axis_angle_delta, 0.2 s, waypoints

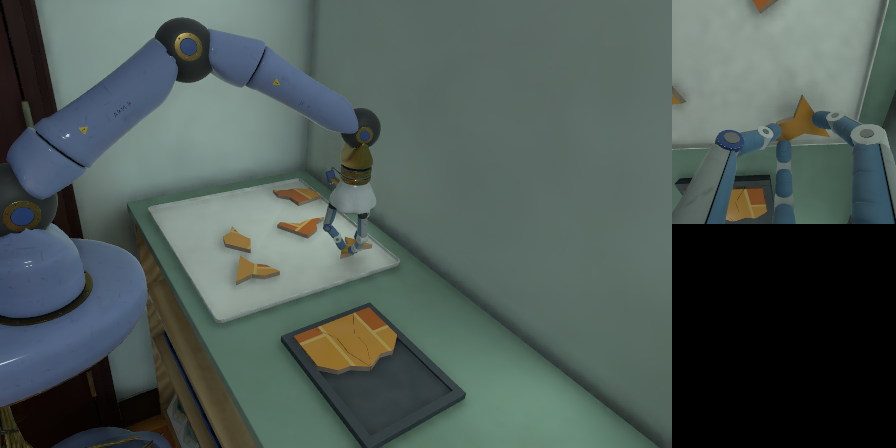R 617 -80 59, 0 0 -100, 85 -53 0, 31, tips 0 -13 146, 38 22 146, -13 7 146. Base. Camera 83 -787 616, 50 71 -50, 84 -54 8

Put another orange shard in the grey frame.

position: -1.1 -1.8 0.3; rotation: 0.00 0.00 1.00 9.5; gripper: 1.6; thumb: 0.0 1.2 -0.7; index: -1.7 -1.0 -0.4; middle: 1.6 -0.9 -1.0
base: 0.0 0.0 0.0
